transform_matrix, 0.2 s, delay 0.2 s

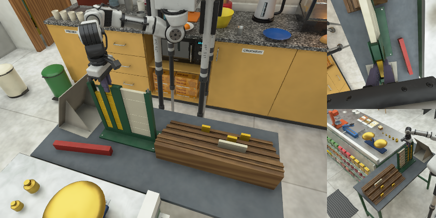R 709 -139 302, 0 0 -100, 100 0 0, 11. Base. Camera 1222 302 803, -65 -27 -71, -32 95 -6
matrix: 0.000 1.000 -0.001 0.709 1.000 0.000 0.001 -0.139 0.001 -0.001 -1.000 0.302; gripper: 0.011
base: 0.000 0.000 0.000

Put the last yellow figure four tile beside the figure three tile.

matrix: 0.000 1.000 0.000 0.709 1.000 0.000 0.002 -0.139 0.002 0.000 -1.000 0.300; gripper: 0.000
